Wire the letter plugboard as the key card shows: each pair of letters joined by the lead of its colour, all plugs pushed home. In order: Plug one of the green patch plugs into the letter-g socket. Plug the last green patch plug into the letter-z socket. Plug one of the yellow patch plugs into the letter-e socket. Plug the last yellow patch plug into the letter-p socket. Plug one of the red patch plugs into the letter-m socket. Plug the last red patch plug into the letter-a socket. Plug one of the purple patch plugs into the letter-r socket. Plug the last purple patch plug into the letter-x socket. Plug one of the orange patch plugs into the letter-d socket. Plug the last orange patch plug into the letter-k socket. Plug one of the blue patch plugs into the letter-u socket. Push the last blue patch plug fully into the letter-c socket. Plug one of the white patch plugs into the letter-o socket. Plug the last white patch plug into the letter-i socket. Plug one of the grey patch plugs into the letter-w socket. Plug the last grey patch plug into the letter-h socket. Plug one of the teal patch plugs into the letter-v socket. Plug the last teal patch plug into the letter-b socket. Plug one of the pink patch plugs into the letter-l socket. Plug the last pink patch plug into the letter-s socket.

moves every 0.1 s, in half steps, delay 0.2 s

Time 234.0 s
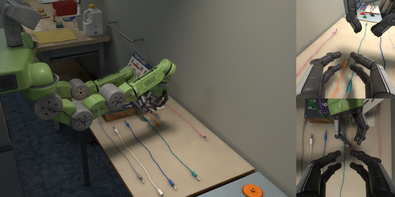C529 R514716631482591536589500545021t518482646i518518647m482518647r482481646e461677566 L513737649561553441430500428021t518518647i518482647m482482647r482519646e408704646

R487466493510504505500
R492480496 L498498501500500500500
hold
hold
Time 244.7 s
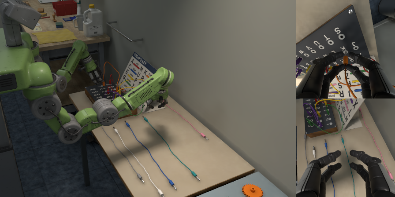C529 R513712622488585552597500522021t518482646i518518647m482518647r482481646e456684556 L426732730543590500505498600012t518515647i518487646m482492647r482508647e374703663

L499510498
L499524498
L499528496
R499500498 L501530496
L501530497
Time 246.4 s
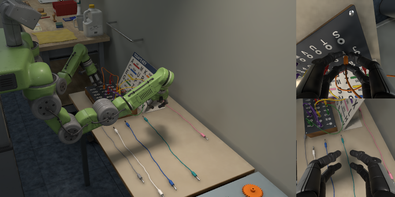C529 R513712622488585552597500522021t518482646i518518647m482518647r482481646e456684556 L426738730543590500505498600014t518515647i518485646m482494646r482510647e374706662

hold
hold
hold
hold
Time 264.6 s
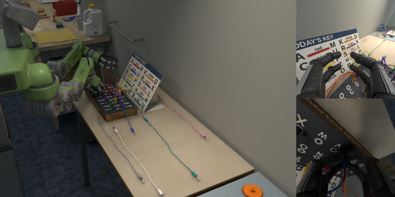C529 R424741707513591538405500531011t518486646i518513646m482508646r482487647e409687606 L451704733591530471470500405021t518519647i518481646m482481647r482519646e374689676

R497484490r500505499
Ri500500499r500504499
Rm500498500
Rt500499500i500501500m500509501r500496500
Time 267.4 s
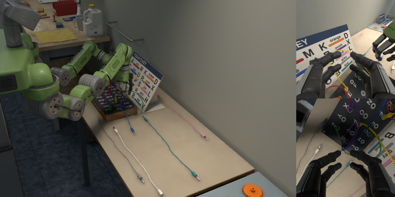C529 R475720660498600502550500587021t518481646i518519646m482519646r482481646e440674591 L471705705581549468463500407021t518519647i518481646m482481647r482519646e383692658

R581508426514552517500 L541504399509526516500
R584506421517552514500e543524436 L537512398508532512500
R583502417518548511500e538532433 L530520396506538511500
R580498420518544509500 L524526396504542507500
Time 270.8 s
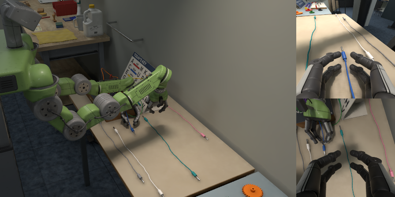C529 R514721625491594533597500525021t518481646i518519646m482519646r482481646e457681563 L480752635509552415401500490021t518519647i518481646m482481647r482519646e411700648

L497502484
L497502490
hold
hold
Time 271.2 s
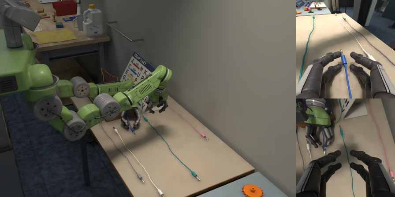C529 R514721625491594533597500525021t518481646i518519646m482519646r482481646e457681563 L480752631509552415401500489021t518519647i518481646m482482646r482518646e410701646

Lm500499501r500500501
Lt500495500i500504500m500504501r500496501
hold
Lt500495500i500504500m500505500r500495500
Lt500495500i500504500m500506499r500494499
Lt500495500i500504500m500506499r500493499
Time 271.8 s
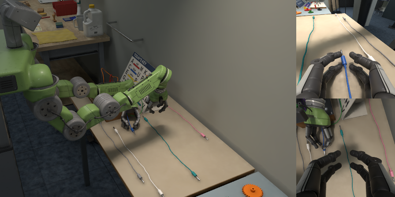C529 R514721625491594533597500525021t518481646i518519646m482519646r482481646e457681563 L481752631509552415401500490014t518514647i518484646m482484647r482517647e410701646

Lt500495500i500504500m500506500
Lt500495500i500505500m500505500r500494500
Lt500495500i500505500m500505500r500494500
Li500505500m500505500r500493499e495522497
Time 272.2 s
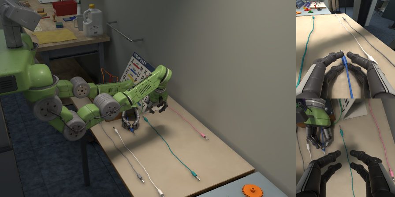C529 R514721625491594533597500525021t518481646i518519646m482519646r482481646e457681563 L480752631509552415401500490003t518508647i518489646m482491647r482513647e410701646

Li500505500m500501500r500497499e495522497
Lt500496498i500505498m500507497r500491497
Lt500489495i500514493m500515493r500483493
Lt500484492i500521489m500522488r500475488
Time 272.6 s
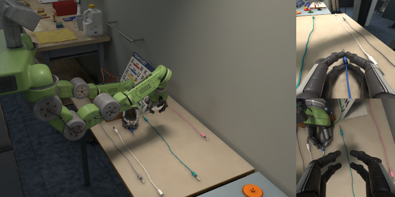C529 R514721625491594533597500525021t518481646i518519646m482519646r482481646e457681563 L480752631509552415401500489000t518505647i518492647m482493648r482512648e410703646

Lt500484491i500521488m500523487r500475487
Lt500485492
hold
hold
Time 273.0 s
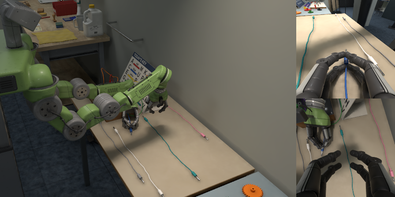C529 R514721625491594533597500525021t518481646i518519646m482519646r482481646e457681563 L481752631509552415401500489000t518503646i518493646m482494647r482511647e410703646

Lr500476488
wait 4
Lm500522488
hold
hold
L499494498504502501500
R495500497 L502482499511506501500
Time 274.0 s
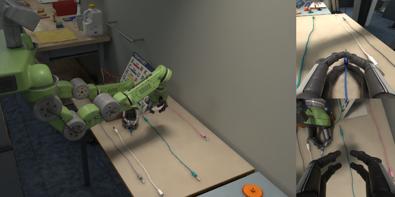C529 R514721625491594533597500525021t518481646i518519646m482519646r482481646e457681563 L481752631509552415401500489000t518503646i518493646m482494647r482510647e410703646

R481506493507500502500 L513460502521510502500
R463512491518498505500e488516489 L523442505532508502500e525464488
R445522484528496508500 L536430514543502503500
R429530481535496510500 L546424525551496503500
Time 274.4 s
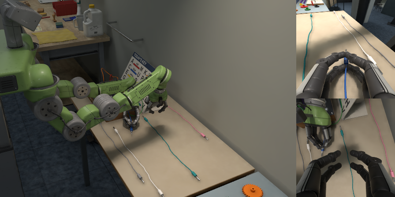C529 R512722625490592537597500525021t518481646i518519646m482519646r482481646e454684560 L483747632504561421400500494000t518503646i518493646m482494647r482510647e412698644

R416536480540494513500 L553422534556494503500
R412534482542492514500 L551426542556492503500
R409532483545490515500 L549428554554492504500
R405530484543488518500 L543428562554496506500
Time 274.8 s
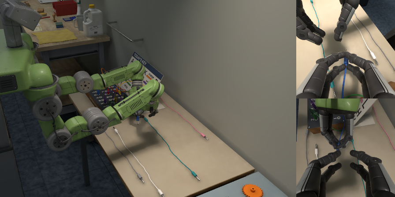C529 R496728622483579559596500529021t518481646i518519646m482519646r482481646e439699547 L493732639504586449400500492000t518503646i518493646m482494647r482510647e421686641

R407528485541486518500 L533430569554502506500
R410530487541484516500 L522432575554508504500
R420532487536486516500 L507434582551514501500
R434534491528488514500 L491440585548522499500
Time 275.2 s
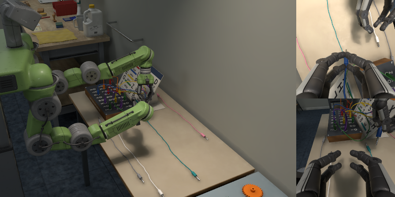C529 R476733619470555578593500536021t518481646i518519646m482519646r482481646e424710537 L502718654501599486400499490000t518503646i518493646m482494647r482510647e430671639

R457532497518492509500 L475446588544532499500e490506501
R479526498508494504500 L463452587537538499500e475518506
R491516499e505506503 L450460587532544496500e462542514
L441466586528548495500
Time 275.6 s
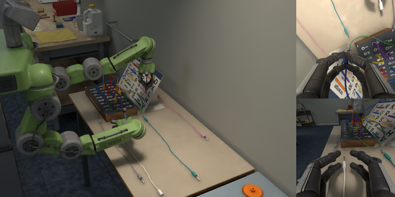C529 R464740618460538584590500543021t518481646i518519646m482519646r482481646e418714534 L500705673502598519400501509000t518503646i518493646m482494647r482510647e429671639

Re500522500 L436472581523550495500
L432478576517552495500
Re500516500 L431484572513552494500
L429488569511552494500
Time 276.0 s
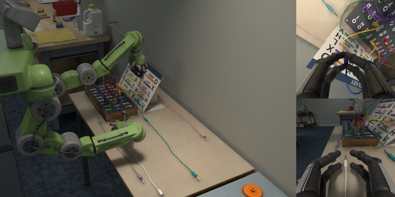C529 R464741618459538583590500544021t518481646i518519646m482519646r482481646e418716535 L488698692517593534410500544000t518503646i518493646m482494647r482510647e418684645

L427496567509554495500
L428500565506554494500
L428506563505554494500
L427512561503554495500
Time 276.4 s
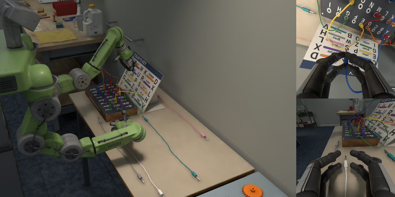C529 R464741618459538583590500544021t518481646i518519646m482519646r482481646e419716535 L474696707535589530435500576000t518503646i518493646m482494647r482509647e405693655

L428522557503554495500
L431532553501554497500
L432550551501554497500
L439562545501550497500
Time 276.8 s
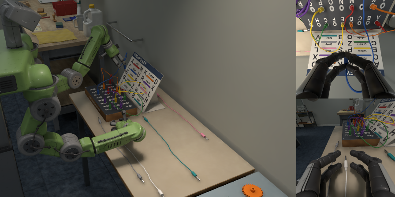C529 R464741618459538583590500544021t518481646i518519646m482519646r482481646e419716535 L459700719548587515470500595000t518503646i518493646m482494647r482509647e393696665

L455570531499536498500
L473566519499522498500
L485554507502512499500
L494536500502506499500
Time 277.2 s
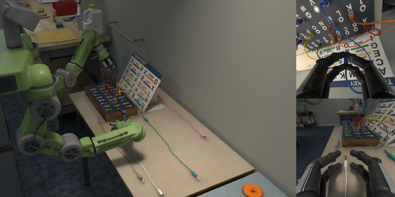C529 R464741618459538583590500544021t518481646i518519646m482519646r482481646e419716535 L448714728551586499502500600000t518503646i518493646m482494647r482509647e385701671

L497516497
hold
L499498498
hold
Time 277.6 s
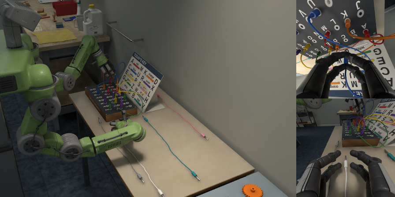C529 R464741618459538583590500544021t518481646i518519646m482519646r482481646e419716535 L446720729552586497506500600000t518503646i518493646m482494647r482509647e384704670

hold
L499498496t500501498i500500498
Lt500505499i500496499m500517491r500486493
Lt500506500i500496500r500486494
Lt500509501i500494501
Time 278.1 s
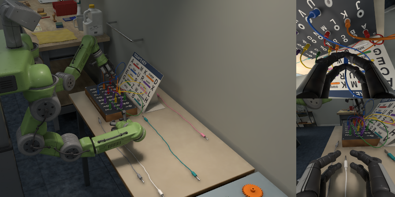C529 R464741618459538583590500544021t518481646i518519646m482519646r482481646e419716535 L446720729551586497506500600000t518506645i518491645m482494647r482509647e384704670

hold
hold
hold
hold
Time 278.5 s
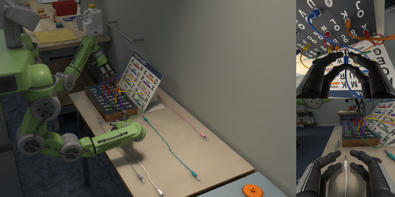C529 R464741618459538583590500544021t518481646i518519646m482519646r482481646e419716535 L446720729551586497506500600013t518515646i518486646m482494647r482509647e384704670

hold
hold
hold
L501496496
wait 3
L495510497501500497500
L491522497502500493500
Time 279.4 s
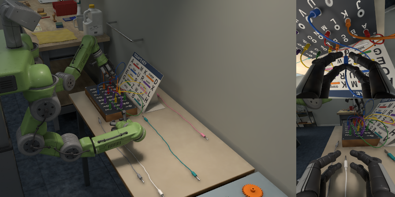C529 R464741618459538583590500544021t518481646i518519646m482519646r482481646e419716535 L447720729551586497506500600013t518515646i518486646m482494647r482509647e384704670

L488526495504500492500
L488524495504500492500
L490524495502500493500
L490522495502498493500
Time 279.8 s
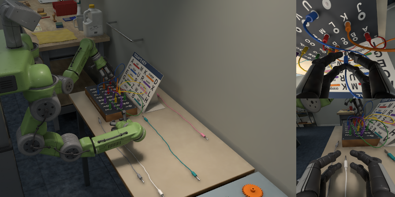C529 R464741618459538583590500544021t518481646i518519646m482519646r482481646e419716535 L445726728556583499506497600013t518515646i518486646m482494647r482509647e381710667

L492518496
L497516497
L499512498
L499512498
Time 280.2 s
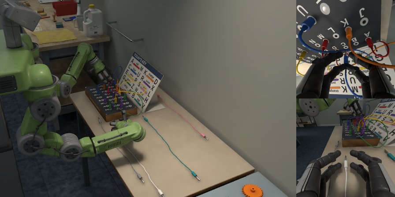C529 R464741618459538583590500544021t518481646i518519646m482519646r482481646e419716535 L444730728558581500505497600013t518515646i518486646m482494647r482509647e379714665

L499512496
L499512496
hold
L499512498
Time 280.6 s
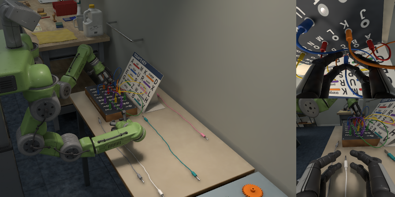C529 R464741618459538583590500544021t518481646i518519646m482519646r482481646e419716535 L444732728559581501505496600013t518515646i518486646m482494647r482510647e379715664

R500500500501500502500
hold
Lr500491496
L501510497m500510495
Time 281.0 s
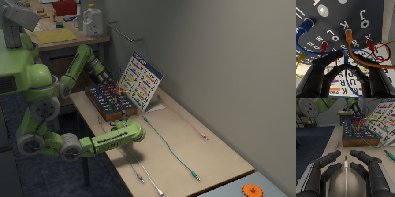C529 R464741618459537583590501544021t518481646i518519646m482519646r482481646e419716535 L443732728559581501505496600013t518515646i518486646m482494647r482510647e379715664

L501502497
L501486497
L497478497
L497480497
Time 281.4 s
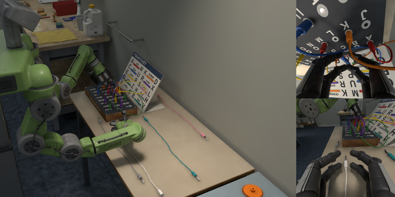C529 R464741618459537583590501544021t518481646i518519646m482519646r482481646e419716535 L444732728558581500505497600013t518515646i518486646m482498645r482509646e379715664

L499486496
L499494498
hold
hold
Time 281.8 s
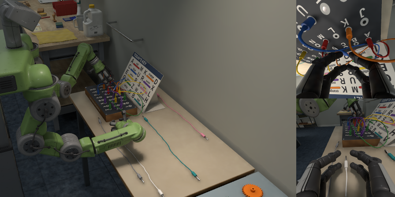C529 R464741618459537583590501544021t518481646i518519646m482519646r482481646e419716535 L444730728558581500505497600013t518515646i518486646m482498645r482509646e379713665

hold
L499496496t500501500i500499500m500487502r500506500
L499494496t500504500i500496500m500484502r500509500
L499492498499502498500
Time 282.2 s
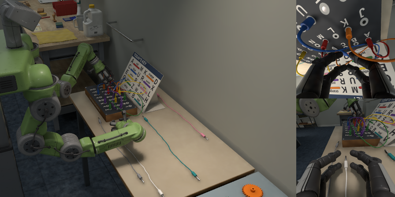C529 R464741618459537583590501544021t518481646i518519646m482519646r482481646e419716535 L444730728558581500505497600014t518515646i518485646m482496645r482510646e379713665

L499488498
L497472499499506498500
L497452499499512498500r500501500
L493426498497524497500
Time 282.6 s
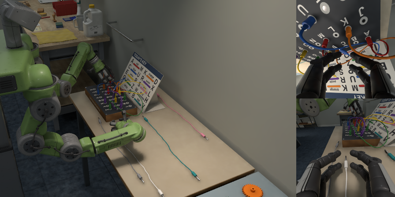C529 R464741618459537583590501544021t518481646i518519646m482519646r482481646e419716535 L444727728559581498507497600021t518518646i518482646m482482647r482518646e379712666

Re503498501 L493410498494530495500e508434552
L496410501496522493500
L501424502495512491500
L504442501
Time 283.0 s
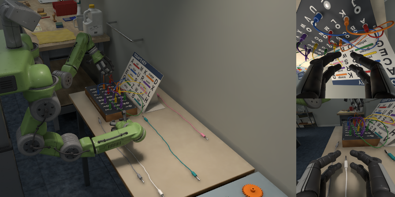C529 R464741618459537583590501544021t518481646i518519646m482519646r482481646e419716535 L443710728560578486524499597021t518519646i518482646m482482647r482518646e381700675

L504460501499500496500
L502480499
hold
L499498496
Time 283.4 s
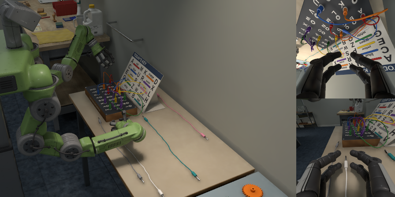C529 R464741618459537583590501544021t518481646i518519646m482519646r482481646e419716535 L444701729563576484525500597021t518519646i518482647m482482647r482518646e381693678

hold
R499496498 L500496494
R499480496497504499500 L509488482500496500500
R498460494494510495500 L519476469500492500500
R498440486487518493500e469490487 L531464452501486502500
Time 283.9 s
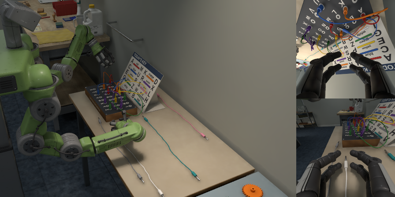C529 R464739618460538583590501543021t518481646i518519646m482519646r482481646e418716534 L445700728563576484524500597021t518519646i518482647m482482647r482518646e381694677

R499424477479526492500e462484485 L541456439501478502500
R501414470475534493500e462482485 L549448430500472500500
R505410463473538494500e473486488 L552446425500468500500
R508410460473540496500 L551446423500464500500
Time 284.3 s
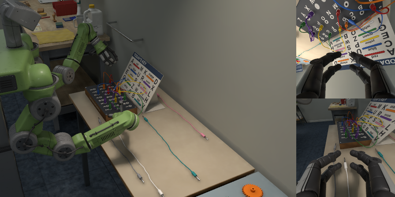C529 R464725614479552583597500525021t518481646i518519646m482519646r482481646e410712531 L453691716564577495509500600021t518519646i518482646m482482647r482518646e386695669

R510412459474540498500 L553444422500462500500
R511422461477536499500 L553444422498464501500
R511438463482530502500e506488505 L554446424498464501500e543466442
R512460471486522502500 L554444424501466502500
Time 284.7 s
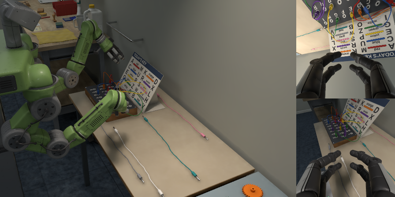C529 R467707605503567574600500495021t518481646i518519646m482519646r482481646e407707530 L465680700563577512481500598021t518519646i518482647m482482647r482518646e394693658

R508478479490514501500 L553446422501470502500
R503492489e530524514 L554446424498474501500e538444440
R501496496498502501500e527528512 L552444425498478501500e533440445
L550444425501488502500
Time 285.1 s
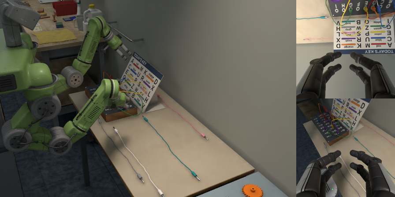C529 R469701600511572568599500483021t518481646i518519646m482519646r482481646e411707532 L476668685558578526459500591021t518519646i518482647m482482647r482518646e403683645

L548444428501496502500
L542452434498502501500
L533458445498508501500
L523468461500508500500
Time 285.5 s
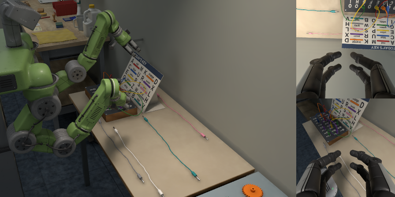C529 R470701600511572568599500483021t518481646i518519646m482519646r482481646e412708532 L487657670555579528454500589021t518519646i518482647m482482647r482518646e411671636

L515478474
L506488486
L500496494500502500500
hold
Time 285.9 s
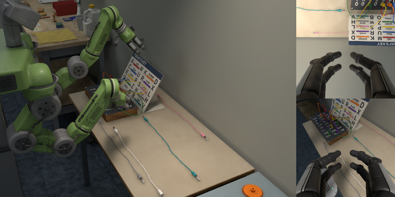C529 R470701600511572568599500483021t518481646i518519646m482519646r482481646e412708532 L491652663555579526457500590021t518519646i518482647m482482647r482518646e414666633

hold
hold
hold
L496500501
R496500501
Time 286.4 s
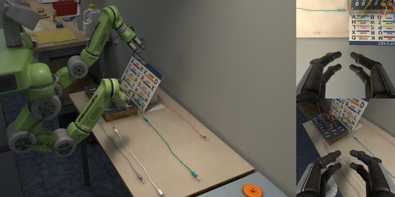C529 R470701600511572568599500483021t518481646i518519646m482519646r482481646e412708532 L491652663555579526457500591021t518519646i518482647m482482647r482518646e414665633

L496498501
hold
hold
hold
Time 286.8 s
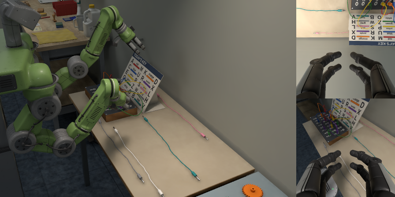C529 R469701601511572568599501483021t518481646i518519646m482519646r482481646e412709532 L491653664555579526457500591021t518519646i518482647m482482647r482518646e414666633

B500502500
B500508500
B501516500
B501525499
B501533499
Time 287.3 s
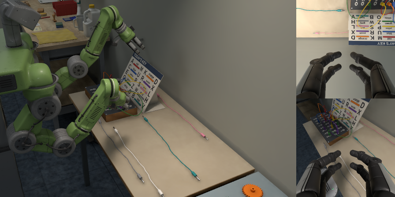C529 R469702602511572568599501483021t518481646i518519646m482519646r482481646e411709535 L490652665555579526457499591021t518519646i518482647m482482647r482518646e412666636

Le488494495 B501541500
Re502502499 Le486490494 B502548500
B502554499
B502558499
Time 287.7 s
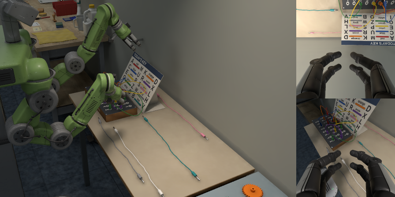C529 R461702619511572568599501483021t518481646i518519646m482519646r482481646e404709551 L483652682555579526458500591021t518519646i518482647m482482647r482518646e404664652

B502562499
B502565499
B502566499
B502567500
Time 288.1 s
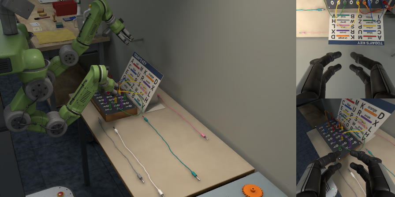C529 R449702646512572568598501483021t518481646i518519646m482519646r482481646e392709575 L471653709555579526458500591021t518519646i518482647m482482647r482518646e393664675

B502566500
B502564499
B502561499
B502557499
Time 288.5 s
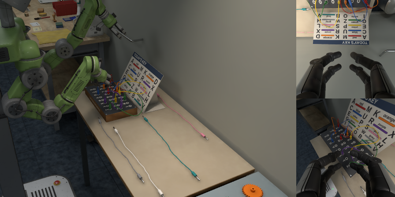C529 R437701672512573568598500482021t518481646i518519646m482519646r482481646e380709601 L459653735556579526458500591021t518519646i518482647m482482647r482518646e381664701

B502551499
B501545500
B501538500
B501530500
